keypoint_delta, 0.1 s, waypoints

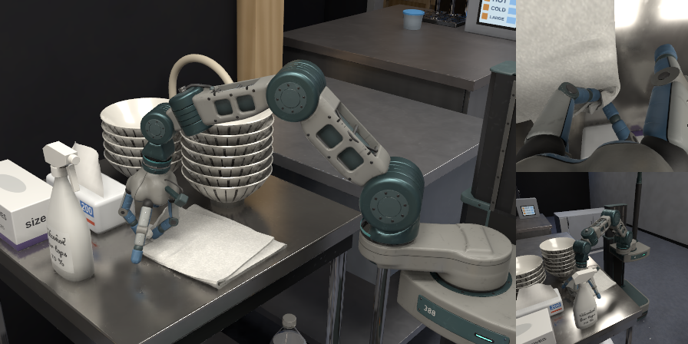R -237 723 1218, -19 98 4, -98 -19 3, 13, tips 0 -18 155, 112 0 148, 0 15 154, -112 0 148. Camera 1583, 0 43 90, 100 -1 0

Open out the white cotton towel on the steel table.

R494477501505501499495499500t500498500i495500503m500502501r504500503
